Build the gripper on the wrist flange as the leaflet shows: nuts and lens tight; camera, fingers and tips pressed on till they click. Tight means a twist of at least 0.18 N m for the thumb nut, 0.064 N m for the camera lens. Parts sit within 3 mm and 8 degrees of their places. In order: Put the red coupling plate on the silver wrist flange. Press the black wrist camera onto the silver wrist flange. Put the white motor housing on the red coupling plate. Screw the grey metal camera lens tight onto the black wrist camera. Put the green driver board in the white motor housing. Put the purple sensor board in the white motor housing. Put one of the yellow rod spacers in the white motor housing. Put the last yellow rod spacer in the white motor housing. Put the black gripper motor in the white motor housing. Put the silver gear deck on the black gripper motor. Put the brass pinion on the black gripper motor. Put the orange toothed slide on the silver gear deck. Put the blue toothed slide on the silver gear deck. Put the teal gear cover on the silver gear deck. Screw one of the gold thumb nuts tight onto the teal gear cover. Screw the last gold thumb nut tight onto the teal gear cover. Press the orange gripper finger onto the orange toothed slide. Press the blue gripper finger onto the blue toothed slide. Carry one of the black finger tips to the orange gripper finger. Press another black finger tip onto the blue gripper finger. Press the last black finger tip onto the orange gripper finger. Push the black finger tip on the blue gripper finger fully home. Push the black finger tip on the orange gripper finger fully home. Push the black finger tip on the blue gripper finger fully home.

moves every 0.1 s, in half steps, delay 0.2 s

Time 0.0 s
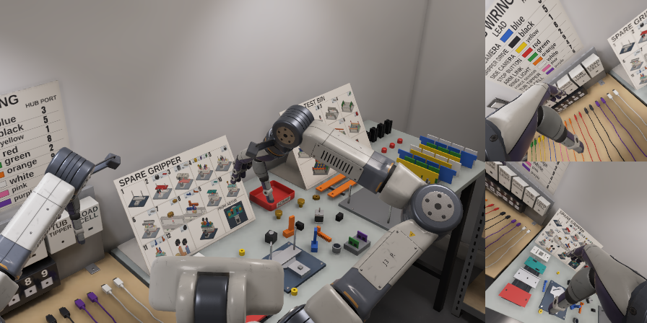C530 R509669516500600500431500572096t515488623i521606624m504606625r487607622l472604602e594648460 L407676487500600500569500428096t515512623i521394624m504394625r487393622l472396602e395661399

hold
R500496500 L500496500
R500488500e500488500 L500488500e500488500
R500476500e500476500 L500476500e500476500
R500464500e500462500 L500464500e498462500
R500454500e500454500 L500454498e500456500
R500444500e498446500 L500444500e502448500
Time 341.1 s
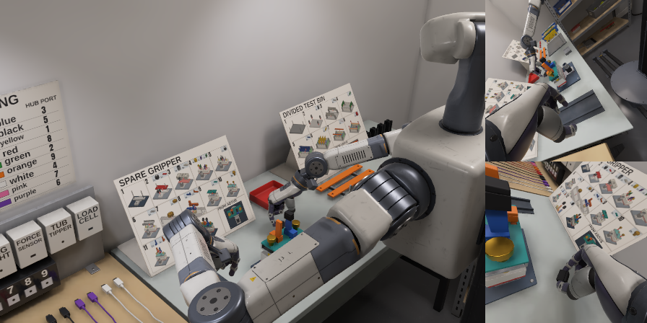C530 R533751594499599488400499502010t516528625i515563625m506544564r490541557l478541552e635675599 L492722498500600500434500425025t515481624i515426625m506456574r490460566l479461560e496661405

R516518503574484506500t502518495i503483494
R516520503576484508500t501519494i503481493
R516522503574484508500t501520494i503480493e517552467
R512520502560488506500
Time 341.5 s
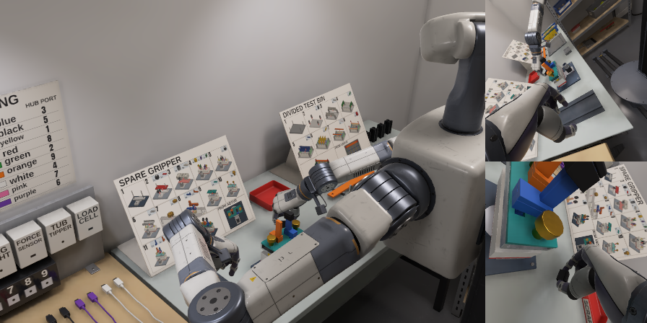C530 R536753596496594533400499492010t516529624i515563626m506545563r490543556l478542551e638679597 L492722498500600500434500425025t515481624i515426625m506456574r490460566l479461560e496661405

R508516502542492505500
R504512502524496503500t501517495i503483494
R502510502t501511497i502489497
Rt500509498i501491498
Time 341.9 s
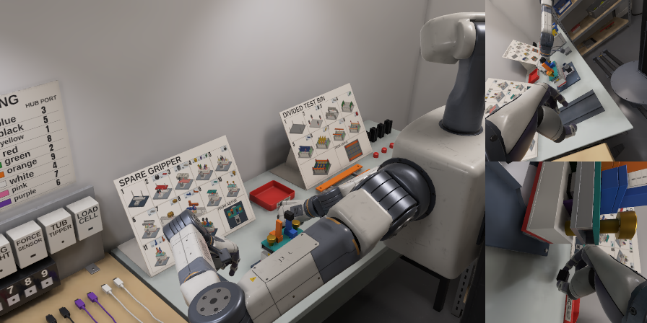C530 R538756597489574566401499484010t516529624i515563625m506545563r490543556l478542551e641687592 L492722497500600500434500425025t515481624i515426625m506456574r490460566l479461560e496661405

hold
R500500500i501490497
Rt501509498
hold
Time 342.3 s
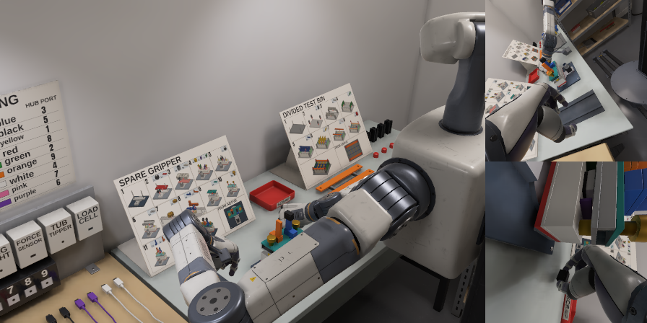C530 R539757598488571570401500483011t516529625i515563626m506545563r490543556l478542551e641689591 L492722498500600500434500425025t515481624i515426625m506456574r490460566l479461560e496661405

hold
hold
R500506500
R498512498498502500500
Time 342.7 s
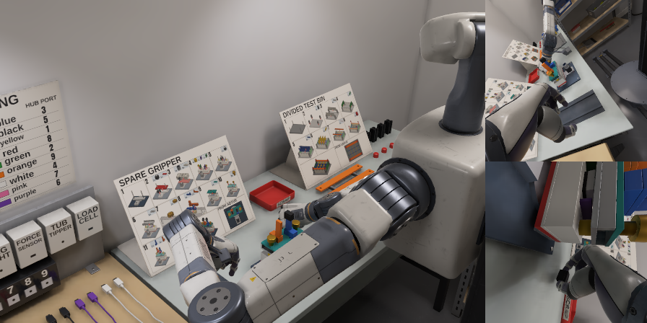C530 R539757598488571569401500483011t516528625i515563626m506545563r490543556l478542551e641689591 L492722498500600500434500425025t515481624i515426625m506456574r490460566l479461560e496661405

R498514498
R498510498
hold
hold
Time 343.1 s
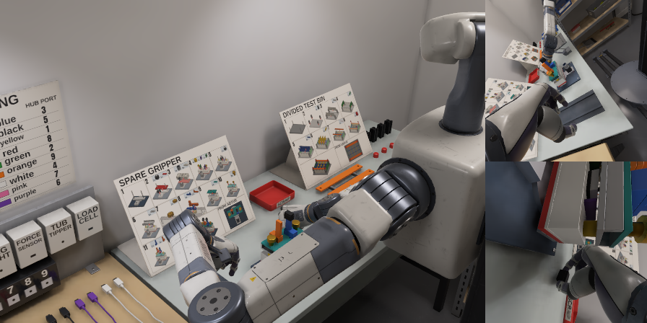C530 R538759597489572569401500484011t516528625i515563626m506545563r490543556l478542551e640690590 L492722498500600500434500425025t515481624i515426625m506456574r490460566l479461560e496661405

hold
Rt500508498i501493498
R500498500t500503499i500498499
Rt500499500i500501500
R500494500t500496500i500503500
R500482500t500495500i500504500
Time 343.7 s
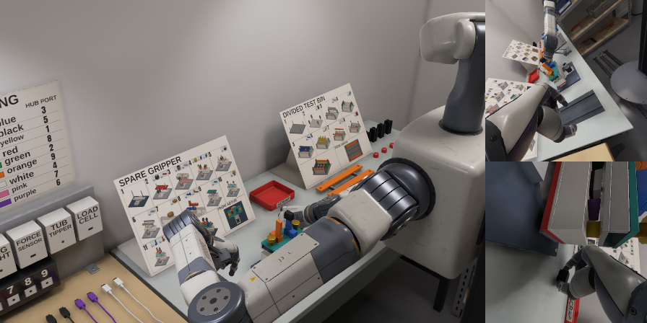C530 R538759597489572569401500484012t516528625i515564626m506545563r490543556l478542551e640690590 L492722498500600500434500425025t515481624i515426625m506456574r490460566l479461560e496661405

R500466502t500490500i500511500m500499505r500500503l501498502
R500450502t499494500i500509500m500499504r500499504l500499503
R500446502496500498500i500505500m500500506r500498507l501498506
R500456504480500495500t499500500m500500506l500499503
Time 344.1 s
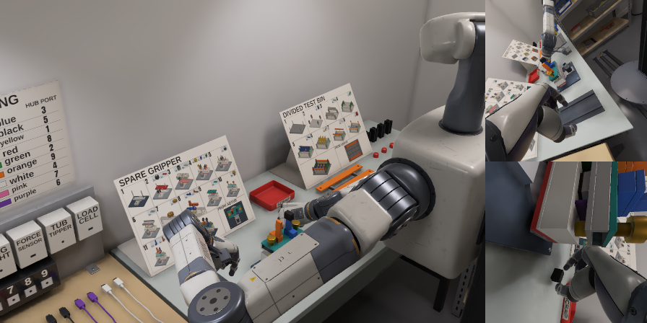C530 R538755597488572569401500484023t516520625i515572626m506544565r490543557l479541552e641689591 L492722498500600500434500425025t515481624i515426625m506456574r490460566l479461560e496661405

R500474508462500493500m500500506r500500503e499450536
R500492510444500490500m500500505r500500502l500500502
R500502512434500488500m500500502r500500502
R498504514434500488500m500500501
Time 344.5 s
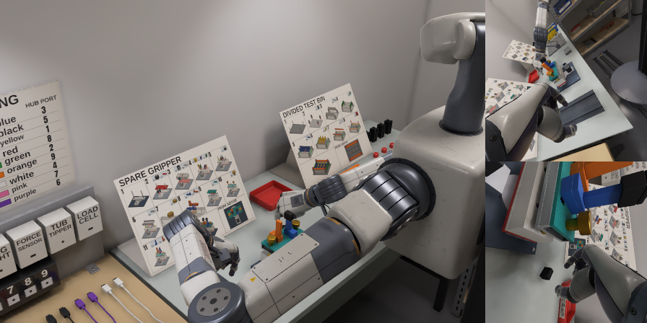C530 R538748598491582557401500484025t515519625i515574626m506544572r490541563l478540556e642682596 L492722497500600500434500425025t515481624i515426625m506456574r490460566l479461560e496661405

R498504514442500490500r500500502l500500502
R498506512448500492500m500500501r500499501e477458517
R498506510456500493500e484482505
R498504508462502495500l501499501
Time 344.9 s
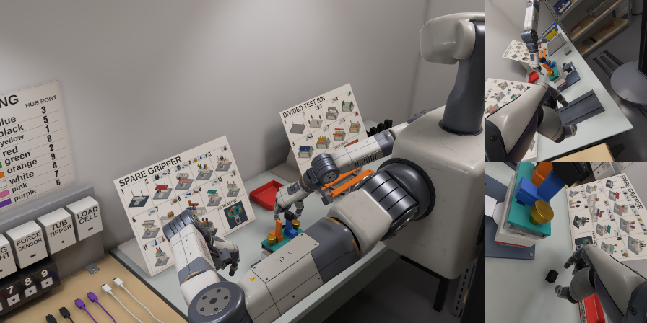C530 R539750599497598521401501483025t515519625i515574626m506544574r490541566l478540559e639671602 L492722498500600500434500425025t515481624i515426625m506456574r490460566l479461560e496661405

R498504502476500497500
R500506500
R500506498
hold
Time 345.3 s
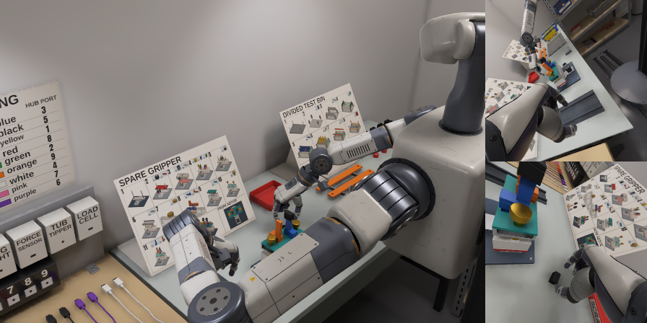C530 R538751599500600501401500483025t515519625i515574626m506544574r490540566l479539560e636669603 L492722498500600500434500425025t515481624i515426625m506456574r490460566l479461560e496661405

hold
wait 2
R502510496500502500500
R502520494500504500500
R502532494
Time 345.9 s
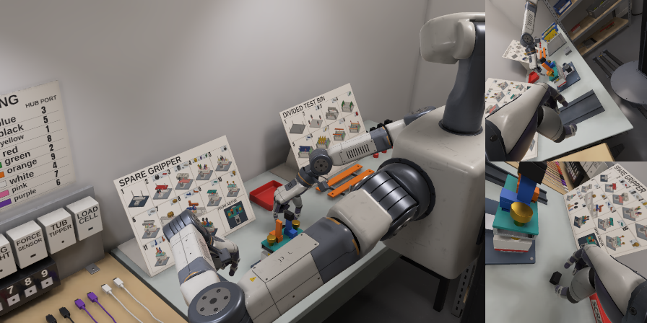C530 R538752599500600500401500483025t515519625i515574626m506544574r490540566l479539560e636670602 L492722498500600500434500425025t515481624i515426625m506456574r490460566l479461560e496661405

R500532498
R500526500
R500516500
hold
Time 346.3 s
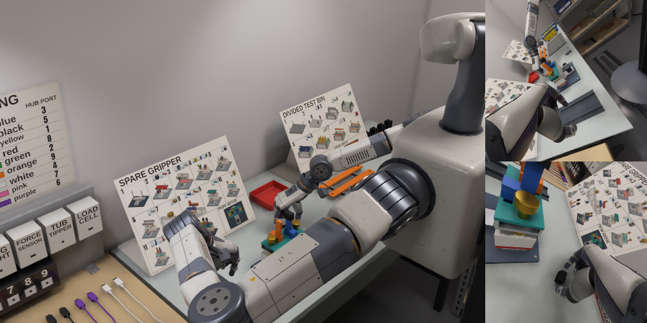C530 R539757598500600500401500485025t515519625i515574626m506544574r490540566l479539560e635672601 L492722498500600500434500425025t515481624i515426625m506456574r490460566l479461560e496661405

hold
hold
Rt500506500i500494500
hold
Rt500506500i500494500
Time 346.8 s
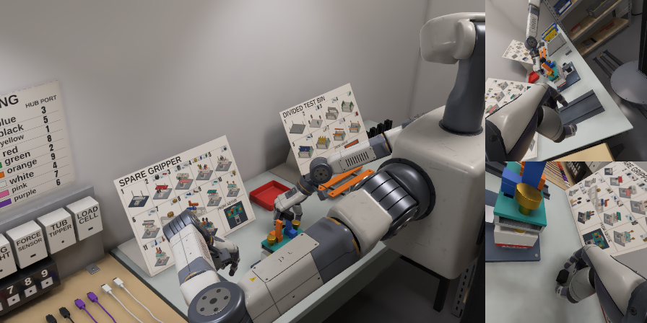C530 R538759598500600500401500485025t515519625i515574626m506544574r490540566l479539560e635673601 L492722498500600500434500425025t515481624i515426625m506456574r490460566l479461560e496661405

Rt500505500i500494500
Rt500505500i500494500
Rt500505500i500493500
Rt500501499i500497499
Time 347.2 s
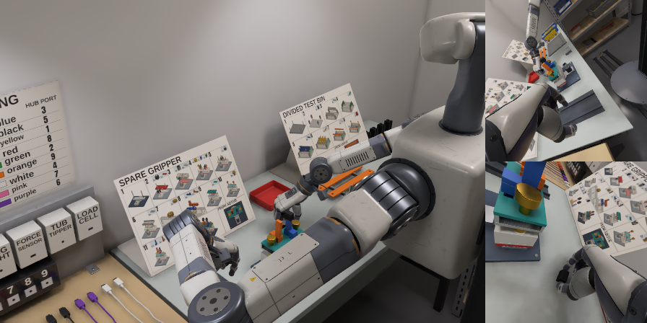C530 R538759598500600500401500485014t515526625i515566626m506544574r490540566l479539560e635673601 L492722498500600500434500425025t515481624i515426625m506456574r490460566l479461560e496661405

Rt501513496i502486495m500500498r500500499l500501499
Rt503526490i505474489m500500497r500500497l500500497
Rt504536485i506467484
R500498500m500500497r500500497l501500497
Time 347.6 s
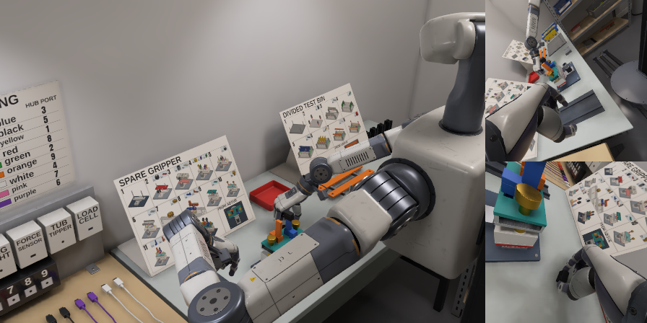C530 R538758598500600500401500485010t515528624i516563625m506544574r490540566l479539559e635673601 L492722498500600500434500425025t515481624i515426625m506456574r490460566l479461560e496661405

R500488500t506533486i500468484m500500497r500500497l501501497
R500472498500502500500t509532486m500500497r500500497
R498450492500508500500m500500497r500500497l500500498
R495432478500514500500t509533486m500500497r500500497l500500498
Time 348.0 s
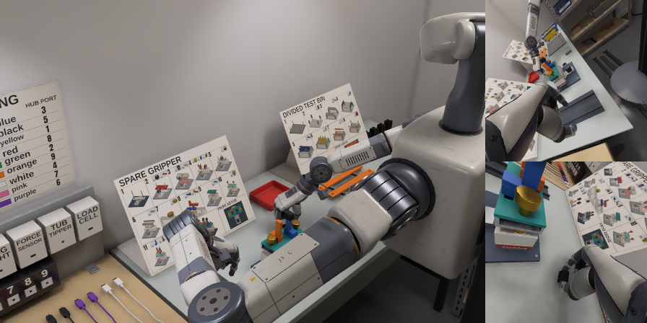C530 R538757598500600500401500485008t512530624i517562625m506544570r490540561l479540555e635673601 L492722498500600500434500425025t515481624i515426625m506456574r490460566l479461560e496661405

R491414458500524500500
R488404442500534498500m500500497r500501498l500501498
R484396431500542498500
R482394431500546500500e488492502
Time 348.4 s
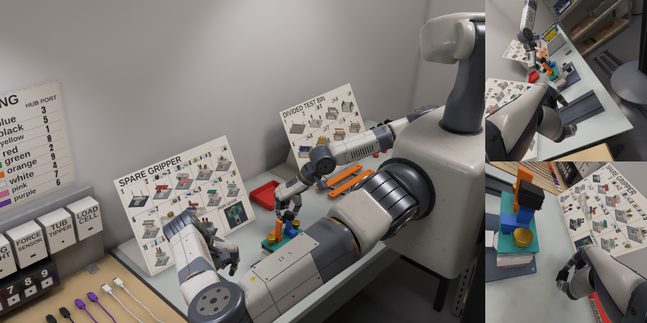C530 R538744593500600500400500496008t517530624i516562625m507544566r491540558l479540553e638668603 L492722498500600500434500425025t515481624i515426625m506456574r490460566l479461560e496661405

R484394431500546502500t503533485i506469485m500501498r499501499l500501499e472492499
R484396429500546500500e456492497
R482406423498548500500e432500488
R481422415500552498500r500501499e413506479
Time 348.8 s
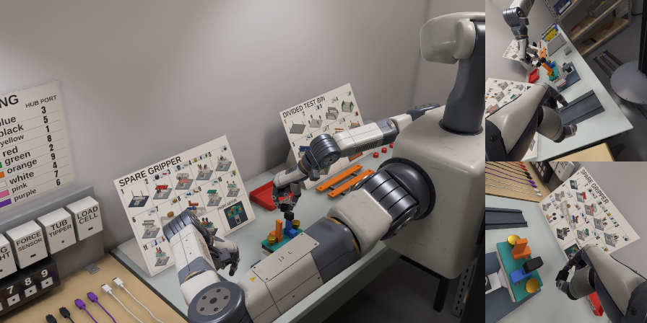C530 R535724580499600501403499525009t518530624i515562625m507544564r490541557l479541552e637667604 L492722498500600500434500425025t515481624i515426625m506456574r490460566l479461560e496661405

R479458407500558498500e395522463
R479490405500558498500e390534444
R483512421500548498500
R488518446500534498500
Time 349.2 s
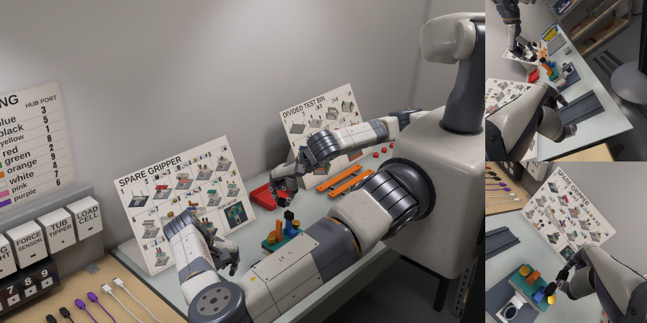C530 R531711565499600500418499557009t518530624i515562625m507545563r490542556l478541551e623668600 L492722498500600500434500425025t515481624i515426625m506456574r490460566l479461560e496661405

R495516476t501532486r500501499
R500512490
hold
hold
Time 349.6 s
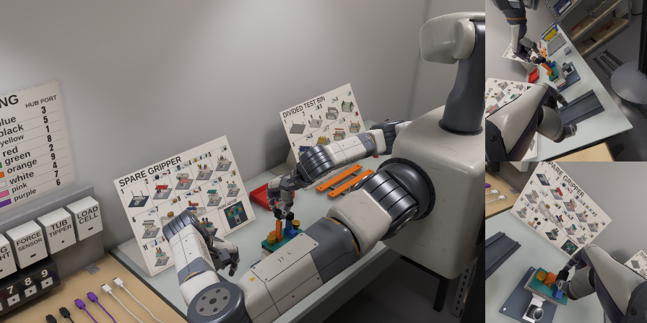C530 R529714555500600500430500572009t517530624i515562625m507545563r490542556l478541551e610674592 L492722497500600500434500425025t515481624i515426625m506456574r490460566l479461560e496661405

hold
hold
hold
hold
